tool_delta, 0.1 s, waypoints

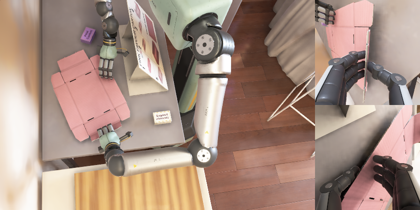R -139 1250 681, -6 75 -66, -18 -65 -73, 27, tips 0 -25 145, 23 20 147, 0 20 147, -23 20 147. L -119 1222 380, -23 71 67, 39 70 -60, 0, tips 0 6 141, 23 -9 145, 0 -8 145, -23 -8 145. Base. Camera 1285, 8 92 39, 100 -8 0

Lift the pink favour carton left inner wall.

R501499500500501499496t500499500i500495500m500495500r500495500 L499504504500499500500t500495498i500504499m500504499r500503499 B500500500
